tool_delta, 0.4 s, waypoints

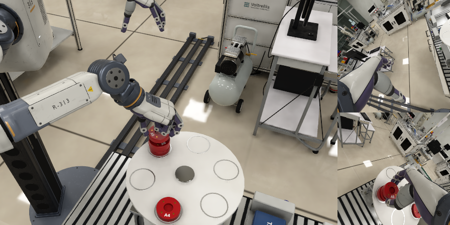R -26 577 535, 0 100 0, 100 0 9, 50, tips 15 12 124, 24 77 125, 7 77 125, -11 42 56, -22 42 51. L -83 457 860, 0 100 0, -100 0 -9, 96, tips 15 12 123, 21 -106 124, 4 -106 125, -13 -107 122, -28 -104 102. Base. Camera 1746, 0 69 72, 100 0 0

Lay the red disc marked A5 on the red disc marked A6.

R499500509500500500485t501514498i499492499m500492498r500500500l501499501 L500500500 B500500500
